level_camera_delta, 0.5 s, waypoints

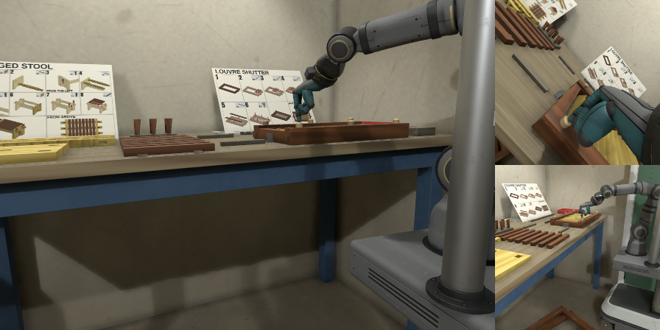R 138 25 868, -10 98 18, -45 -21 87, 0, tips 17 37 68, 15 38 104, 5 37 62. Base. Camera 893, 0 17 99, 100 2 0

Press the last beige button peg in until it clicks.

R499496499496499497500t500500500i499504501m500500500 B500500500
